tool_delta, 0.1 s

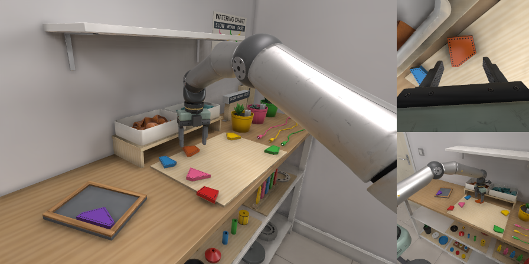R -8 346 786, 0 100 0, 95 0 31, 76. Base. Camera 401, 1 36 93, 100 -3 0

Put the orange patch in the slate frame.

R508501516500500500500
